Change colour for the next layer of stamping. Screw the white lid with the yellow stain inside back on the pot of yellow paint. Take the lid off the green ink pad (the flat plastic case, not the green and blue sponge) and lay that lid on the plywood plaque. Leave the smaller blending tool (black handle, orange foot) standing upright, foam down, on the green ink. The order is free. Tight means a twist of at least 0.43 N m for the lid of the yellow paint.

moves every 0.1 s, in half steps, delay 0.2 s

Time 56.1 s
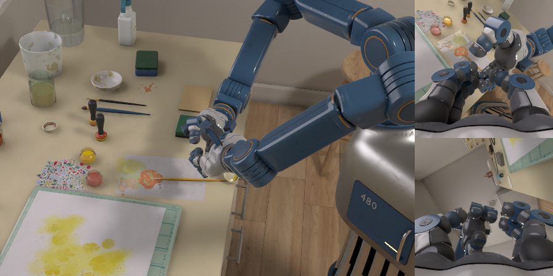C538 R508742541465503406542590487048t500464608i515534609m485535610e563699646 L513738535465553577569460560016t500520616i515482618m485482617e591660488

hold
hold
R501500506t500498501i500502502m500501501 L503496495t500501500i500499500m500498500
R501498514 L506492489t500507500i500493500m500493500
R501498524m500501501 L510484478t500512500i500487500m500487500
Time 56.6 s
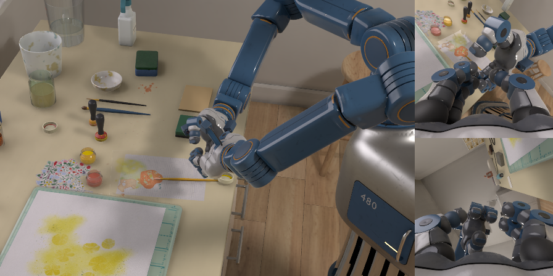C538 R508742541465503406542590487048t500464608i515534609m485535610e563699646 L513738535465553577569460560016t500520616i515482618m485482617e591660488

R500498531502500500500 L515478471t500517500i500483500m500483500
R495498536509498504500 L517474464
R488500535518496509500 L519474462
R483502530529496515500 L517478464
R478504525541494521500 L517484470
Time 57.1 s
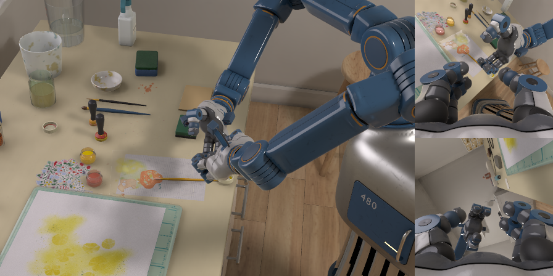C538 R508742549466507406540591492051t500462609i515536611m485536611e565693648 L516733528464553577569460560046t500536616i515467618m485467617e595655484

R476504521550490527500 L516492477
R473504518557490530500 L515500483
R471504516559490529500 L514504489
R471506516559490529500 L515504493
R471506516557492530500 L516508499499502504500
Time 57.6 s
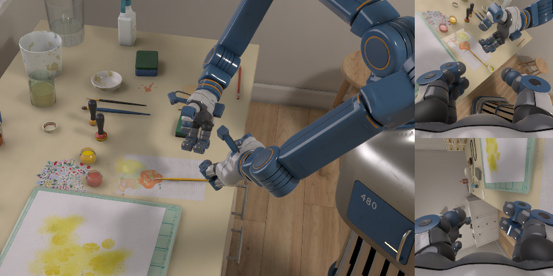C538 R501743555467539414518592535052t500462609i515536611m485536611e562673642 L521730521464553577569460560052t500538616i515464618m485464617e599651480

R472506514557492530500 L515514505496506511500
R472506514559490529500 L513520516495508515500
R471506516559490529500 L511524526494510520500
R471506516559490529500 L510530531492512524500
R472506516559492529500 L513532534493514526500
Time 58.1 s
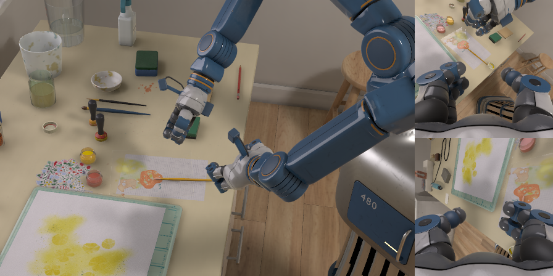C538 R493745558458569441489561579052t500462609i515536611m485536611e558656630 L524734523463552577575468558052t500538616i515464618m485464617e600652477

R472506514559492531500 L513532536493514526500e490524492
R472506514559490529500 L515532534491512526500
R471506516559492529500 L513532534491512526500
R469508516556494528500 L512534532493514526500
R464510515547502523500 L511534535493514528500
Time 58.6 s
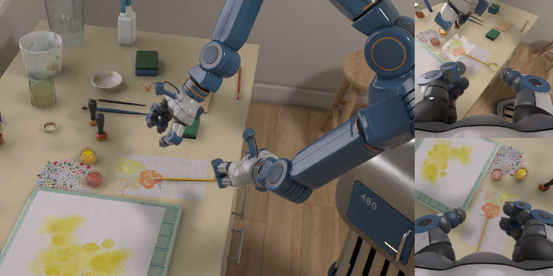C538 R485747563440577478471505596052t500462609i515536611m485536611e552648615 L528743532460549578587492549052t500538616i515464618m485464617e598658474

R455512519536512519500 L511532535491514526500
R441514520521526512500 L511532535492512524500
R429516520507540505500 L511532535494510522500
R422518519496550503500 L508534533495508517500
R420518520490554502500e462562463 L504534532496506511500
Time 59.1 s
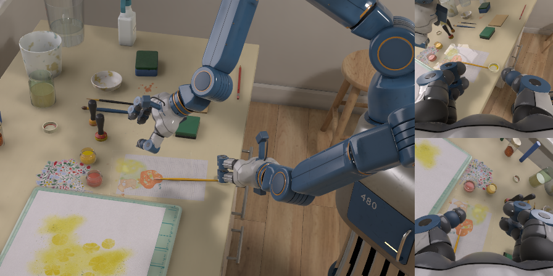C538 R471749567427568511485468594052t500462609i515536611m485536611e543654603 L530752542459545579591517538052t500538616i515464618m485464617e595669469

R421516522488556500500e464568464 L502532530497504507500
R423516523488554500500 L500530531
R432524519488548500500 L501528524
R444534517490538500500 L502524520
R462536516494524501500 L499516515
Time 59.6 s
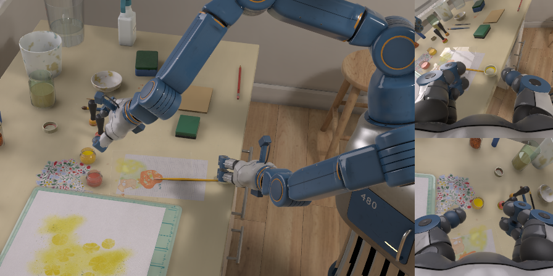C538 R449754573440569539532476592052t500462609i515536611m485536611e533670591 L531761550459544580591525533052t500538616i515464618m485464617e592680469

R478536512496514503500 L498510511
R487528509
R495518505
R499508504
hold
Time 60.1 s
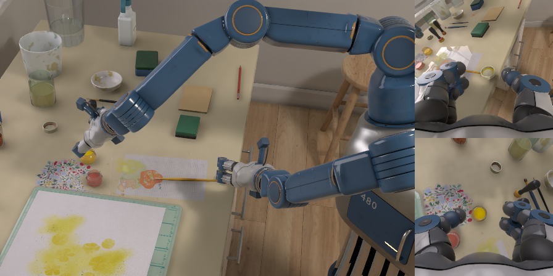C538 R441762576446571546547480586052t500462609i515536611m485536611e530686584 L531765553459544580591525533052t500538616i515464618m485464617e591685471

hold
hold
R500504500t500501499i500499499m500499499 L499504504498502500500t500499500i500501500m500501500
R500510502 L498508509496502501500t500496499i500503499m500503499
R498520502 L495514515492504500500t500499500i500501500m500501500
R495528505 L492520520488506500500t500496499i500503499m500503499
